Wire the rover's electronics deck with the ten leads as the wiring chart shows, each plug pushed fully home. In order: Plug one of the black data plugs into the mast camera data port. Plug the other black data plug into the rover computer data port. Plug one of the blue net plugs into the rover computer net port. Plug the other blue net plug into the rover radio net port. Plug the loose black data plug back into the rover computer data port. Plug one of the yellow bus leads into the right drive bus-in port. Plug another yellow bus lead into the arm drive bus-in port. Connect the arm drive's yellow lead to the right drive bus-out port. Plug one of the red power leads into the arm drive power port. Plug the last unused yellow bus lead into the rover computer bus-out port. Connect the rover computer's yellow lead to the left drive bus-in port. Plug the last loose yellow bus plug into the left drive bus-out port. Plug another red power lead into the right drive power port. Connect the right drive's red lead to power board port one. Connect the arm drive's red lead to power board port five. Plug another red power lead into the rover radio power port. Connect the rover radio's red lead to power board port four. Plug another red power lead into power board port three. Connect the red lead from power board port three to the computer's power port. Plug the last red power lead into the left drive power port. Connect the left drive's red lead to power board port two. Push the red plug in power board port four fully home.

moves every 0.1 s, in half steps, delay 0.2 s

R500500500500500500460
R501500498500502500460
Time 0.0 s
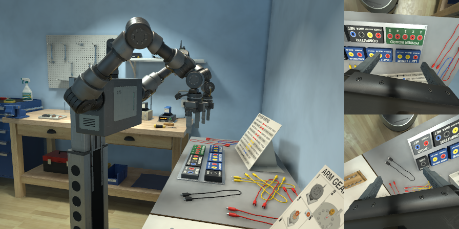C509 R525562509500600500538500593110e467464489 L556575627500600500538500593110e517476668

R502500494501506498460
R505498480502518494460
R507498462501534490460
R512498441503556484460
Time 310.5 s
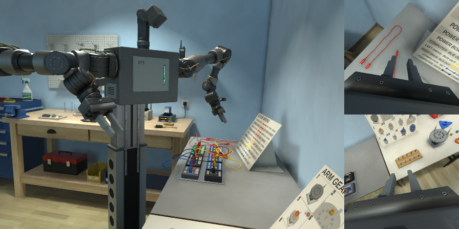C509 R458549432564570468456500410033e352496455 L600587683556581519528503404030e584466668

L513614507503500480500
L503602497501500490500e493624489
L499574496e492576493
L497546497
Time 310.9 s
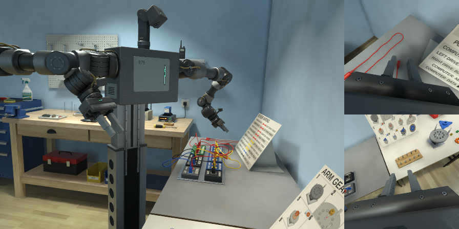C509 R459549432564570468456500410033e352496455 L605605688571567521529500404030e587502670

L501520496
hold
hold
hold
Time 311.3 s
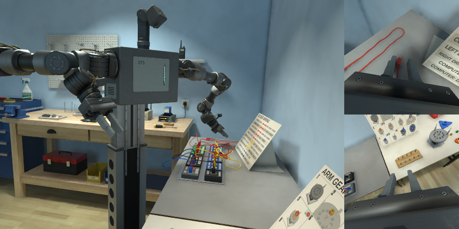C509 R459549432564570468455500410033e352496455 L605613688572566521529500404030e587512669

L498502499
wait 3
L498502499
hold
hold
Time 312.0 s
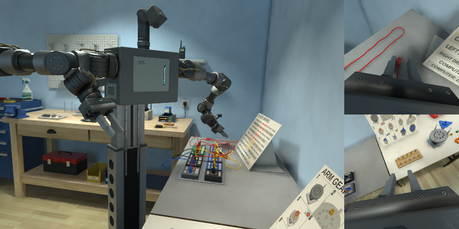C509 R459549432564570468456500410033e352496455 L605614688572567521529500404030e586513669

hold
L511510504
L521522507
L525538507
L520550505
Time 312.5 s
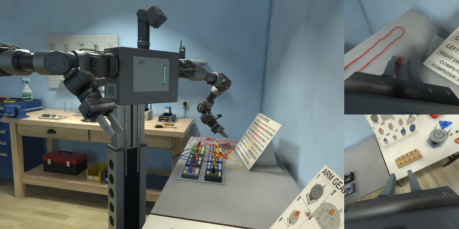C509 R459549432564570468456500410033e352496455 L606614688572567521529500404030e586513668

L512554502
L504550501
L501534503
L502522501
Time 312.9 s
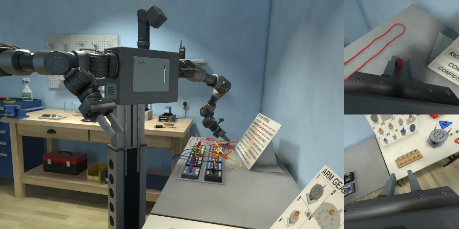C509 R459549432564570468456500410033e352496455 L610623689572566521528500404030e586518667

L500510500
hold
hold
L500502500499502502470
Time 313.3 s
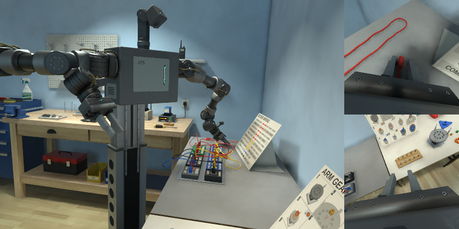C509 R459549432564570468455500410033e352496455 L610628689572566521529500404030e585522666

hold
hold
hold
L500500500
